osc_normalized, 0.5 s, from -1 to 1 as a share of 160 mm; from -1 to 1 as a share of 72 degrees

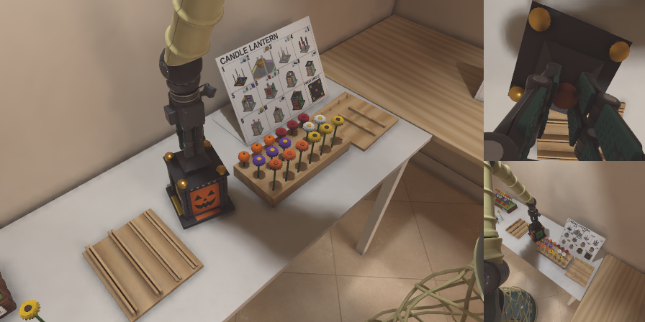R 734 -318 227, 1 0 -100, -63 77 0, 20. Base. Camera 502 324 878, 11 -68 -73, -99 -16 0

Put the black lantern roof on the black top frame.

[-0.008, 0.000, -0.069, -0.001, 0.001, -0.002, 1.00, 0.000, 0.000, 0.000]
